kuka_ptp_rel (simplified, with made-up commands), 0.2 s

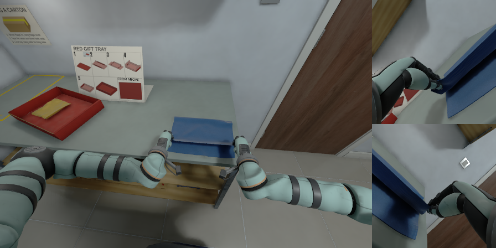R joints 56 51 -75 120 7 -95 126, 536 -129 828, 62 1 -79, 79 0 62, 0, tips 11 38 104, 18 40 105, 4 39 104. L joints 59 53 -80 121 9 -98 131, 531 140 828, 62 0 -79, -79 -1 -62, 0, tips 13 -35 106, 20 -41 105, 3 -40 106. Torso joints 193. Base. Head 8 36. Camera 178 12 1312, 67 11 -73, 14 -99 -3

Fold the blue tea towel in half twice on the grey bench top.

R: PTP_REL {A1 -0.59, A2 -0.33, A3 -0.38, A4 -0.07, A5 -1.27, A6 -0.41, A7 0.31}
L: PTP_REL {A1 -0.69, A2 -0.25, A3 -0.33, A4 -0.03, A5 -1.29, A6 -0.28, A7 0.62}
